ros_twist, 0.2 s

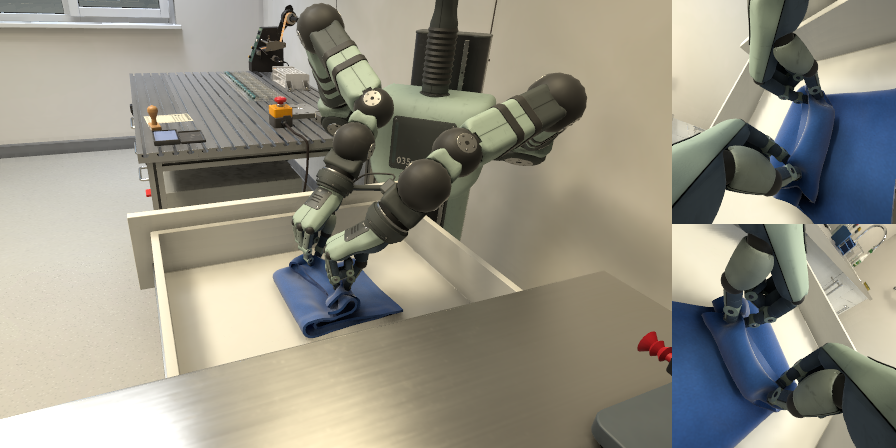R 545 -72 816, 0 0 -100, 94 -35 0, 0, tips 12 37 104, 13 51 105, 6 38 53, -8 36 47. L 599 1 817, -1 -1 -100, -34 94 -1, 0, tips 12 -36 104, 13 -51 105, 6 -38 53, -8 -36 47. Camera 1155 200 1221, -83 -32 -45, -38 92 4

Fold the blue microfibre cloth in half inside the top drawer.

right_twist: {linear: {x: -0.005, y: 0.007, z: -0.019}, angular: {x: 0.00, y: 0.00, z: 0.00}}
right_gripper: {position: 0.000}
right_thumb: {thumb_x: 0.000, thumb_y: 0.000, thumb_z: 0.000}
right_index: {index_x: 0.000, index_y: 0.000, index_z: 0.000}
right_middle: {middle_x: 0.000, middle_y: 0.000, middle_z: 0.000}
right_ring: {ring_x: 0.000, ring_y: 0.000, ring_z: 0.000}
left_twist: {linear: {x: -0.005, y: 0.005, z: -0.019}, angular: {x: 0.00, y: 0.00, z: 0.00}}
left_gripper: {position: 0.000}
left_thumb: {thumb_x: 0.000, thumb_y: 0.000, thumb_z: 0.000}
left_index: {index_x: 0.000, index_y: 0.000, index_z: 0.000}
left_middle: {middle_x: 0.000, middle_y: 0.000, middle_z: 0.000}
left_ring: {ring_x: 0.000, ring_y: 0.000, ring_z: 0.000}
